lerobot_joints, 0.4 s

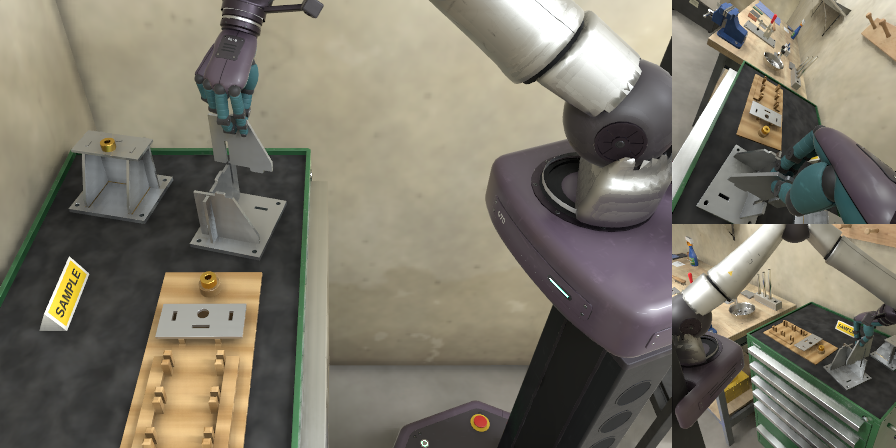R joints 40 56 -36 75 -116 -90 38, 398 -383 177, 6 3 -100, 62 78 6, 0, tips 16 37 124, 24 50 126, 6 51 125, -10 43 56, -22 42 51. Torso joints 902. Base. Camera 540 406 720, -26 -68 -69, -94 35 0
{"j1.pos": 40.2, "j2.pos": 56.0, "j3.pos": -36.3, "j4.pos": 75.0, "j5.pos": -116.3, "j6.pos": -89.6, "j7.pos": 38.1, "grip.pos": 0, "thumb_x.pos": 15.7, "thumb_y.pos": 36.9, "thumb_z.pos": 123.7, "index_x.pos": 23.9, "index_y.pos": 50.1, "index_z.pos": 125.6, "middle_x.pos": 6.5, "middle_y.pos": 51.0, "middle_z.pos": 124.8, "ring_x.pos": -10.5, "ring_y.pos": 43.2, "ring_z.pos": 55.6, "little_x.pos": -21.8, "little_y.pos": 41.6, "little_z.pos": 50.8, "t1.pos": 902.4, "forward.pos": 0.0, "left.pos": 0.0, "turn_left.pos": 0.0}

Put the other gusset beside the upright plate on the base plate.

{"j1.pos": 40.3, "j2.pos": 56.6, "j3.pos": -36.2, "j4.pos": 74.8, "j5.pos": -116.0, "j6.pos": -89.2, "j7.pos": 37.8, "grip.pos": 0, "thumb_x.pos": 23.2, "thumb_y.pos": 73.9, "thumb_z.pos": 103.7, "index_x.pos": 17.4, "index_y.pos": 29.6, "index_z.pos": 115.4, "middle_x.pos": 4.6, "middle_y.pos": 34.4, "middle_z.pos": 114.1, "ring_x.pos": -10.3, "ring_y.pos": 42.7, "ring_z.pos": 55.6, "little_x.pos": -21.2, "little_y.pos": 41.1, "little_z.pos": 51.6, "t1.pos": 902.5, "forward.pos": 0.0, "left.pos": 0.0, "turn_left.pos": 0.0}
